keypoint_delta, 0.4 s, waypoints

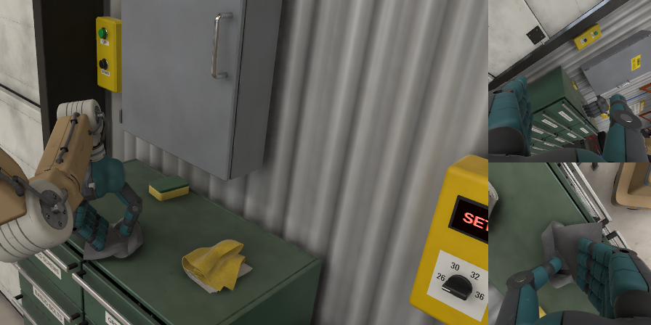R -242 601 941, 22 98 4, -96 22 -15, 30, tips 0 -30 180, 43 26 183, 14 26 183, -14 26 183, -43 26 183. L -847 534 1085, 89 3 46, 25 -87 -43, 156, tips 0 96 180, 43 -93 184, 14 -93 184, -14 -93 184, -43 -93 184. Camera 634, 4 40 92, 100 -9 0

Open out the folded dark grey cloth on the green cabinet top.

R504502475496499528495501498t500500500i500500500m500501501r500501500l500500500 L500500500500500501500500500t500500500i500501500m500501500r500501500l500501500
